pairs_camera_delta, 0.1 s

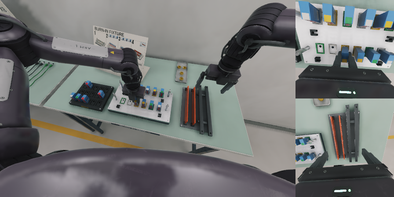R 302 -49 510, 0 54 84, 97 20 -12, 110. L -68 13 619, 1 53 85, 97 19 -14, 19. Base. Camera 602, 0 -54 -84

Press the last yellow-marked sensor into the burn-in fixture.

R: position x=+0 y=+0 z=+1 rotation rx=+0.0 ry=+0.0 rz=+0.0 | L: position x=+0 y=+3 z=+5 rotation rx=-0.2 ry=+0.1 rz=-0.1 grip=-19 | base forward=+0 left=+0 turn_left=+0.0
